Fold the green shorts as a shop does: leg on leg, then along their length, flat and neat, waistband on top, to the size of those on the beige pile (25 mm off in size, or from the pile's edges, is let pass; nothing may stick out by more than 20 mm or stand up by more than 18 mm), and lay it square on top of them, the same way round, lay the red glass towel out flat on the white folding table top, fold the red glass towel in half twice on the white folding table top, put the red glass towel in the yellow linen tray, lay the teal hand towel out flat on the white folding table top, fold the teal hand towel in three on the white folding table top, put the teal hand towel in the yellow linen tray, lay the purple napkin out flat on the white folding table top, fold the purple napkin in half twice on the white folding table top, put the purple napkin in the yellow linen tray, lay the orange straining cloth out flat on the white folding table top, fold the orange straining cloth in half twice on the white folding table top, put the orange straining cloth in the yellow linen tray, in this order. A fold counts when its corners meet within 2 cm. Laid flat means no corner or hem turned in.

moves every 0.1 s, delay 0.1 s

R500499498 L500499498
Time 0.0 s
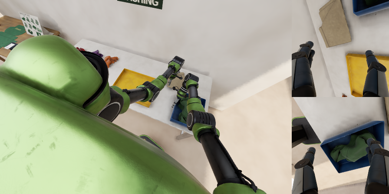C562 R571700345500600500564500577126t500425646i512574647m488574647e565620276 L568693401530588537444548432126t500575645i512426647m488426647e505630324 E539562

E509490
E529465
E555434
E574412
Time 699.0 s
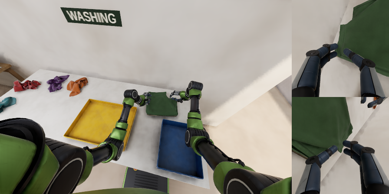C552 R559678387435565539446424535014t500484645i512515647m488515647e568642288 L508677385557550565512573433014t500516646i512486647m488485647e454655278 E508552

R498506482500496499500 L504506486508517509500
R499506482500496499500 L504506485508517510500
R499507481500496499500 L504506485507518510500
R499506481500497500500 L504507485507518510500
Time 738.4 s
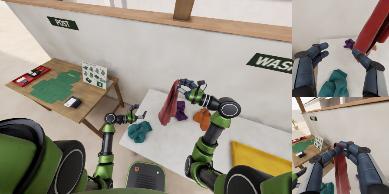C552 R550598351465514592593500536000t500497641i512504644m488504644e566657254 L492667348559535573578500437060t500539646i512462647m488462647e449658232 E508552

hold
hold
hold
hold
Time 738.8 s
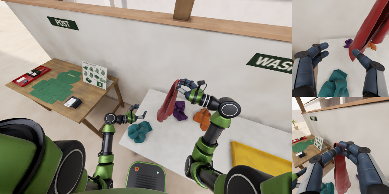C552 R550598351465514592593500536000t500497641i512504644m488504644e566657254 L492667348559535573578500437060t500539646i512462647m488462647e449658232 E508552

hold
hold
hold
hold
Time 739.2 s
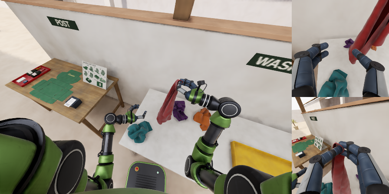C552 R550599351465514592593500536000t500497641i512504644m488504644e566657254 L492667348559535573578500437060t500539646i512462647m488462647e449658232 E508552

hold
hold
hold
hold
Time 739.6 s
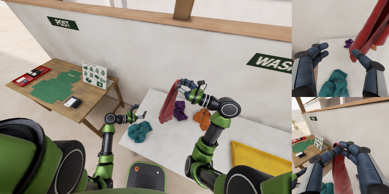C552 R550599351465514592593500536000t500497641i512504644m488504644e566657254 L492667348559535573578500437060t500539646i512462647m488462647e449658232 E508552

hold
hold
hold
hold
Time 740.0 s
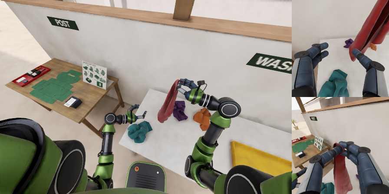C552 R550598351465514592593500536000t500497641i512504644m488504644e566657254 L492667348559535573578500437060t500539646i512462647m488462647e449658232 E508552

hold
hold
hold
hold
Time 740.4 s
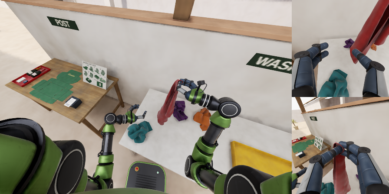C552 R550598351465514592593500536000t500497641i512504644m488504644e566657254 L492667348559535573578500437060t500539646i512462647m488462647e449658232 E508552

hold
hold
hold
hold
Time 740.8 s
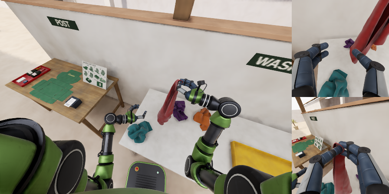C552 R550598351465514592593500536000t500497641i512504644m488504644e566657254 L492667348559535573578500437060t500539646i512462647m488462647e449658232 E508552

hold
hold
hold
hold
